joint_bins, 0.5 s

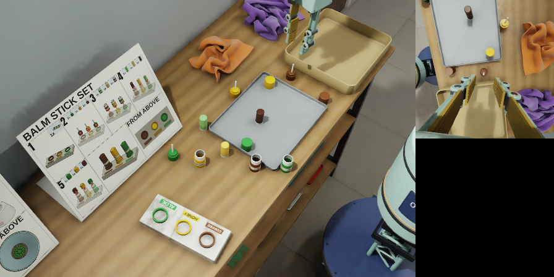R joints 97 23 126 0 31 -81, -35 -569 161, 0 0 -100, -27 -96 0, 50. Torso joints 128. Camera 1027 -110 1194, -47 -35 -81, -61 79 1

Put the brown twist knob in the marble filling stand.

128 128 128 128 128 128 72 93
